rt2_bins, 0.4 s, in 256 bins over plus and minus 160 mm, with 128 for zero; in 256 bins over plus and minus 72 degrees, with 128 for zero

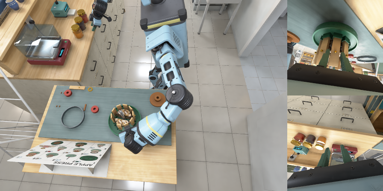R 510 -99 242, 53 -12 -84, -19 95 -26, 34. L 239 627 116, 27 -61 -75, 92 40 1, 34. Base. Camera 102 893 1051, 4 -45 -89, -100 0 -4

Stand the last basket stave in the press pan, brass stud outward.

0 128 128 128 128 128 128 177 125 136 150 129 129 128 177 128 128 128
